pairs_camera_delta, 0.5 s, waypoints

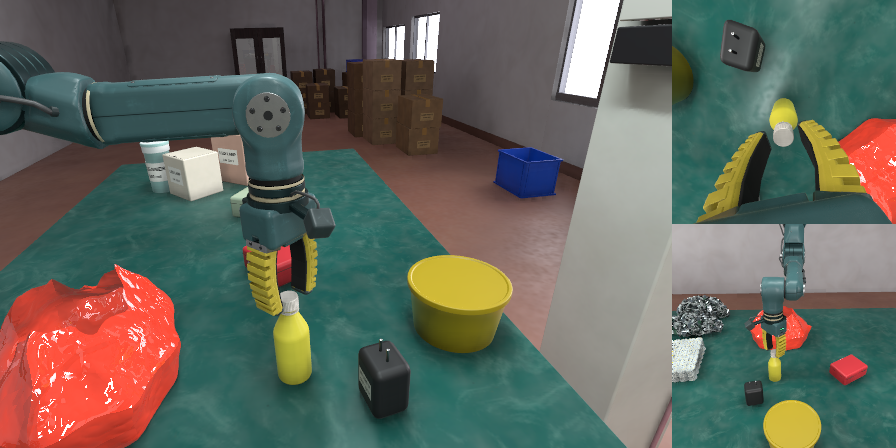R -62 93 510, 3 91 41, -61 34 -72, 40. Camera 426, -3 -91 -42

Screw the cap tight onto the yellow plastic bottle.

position x=+0 y=+0 z=+0 grip=-40
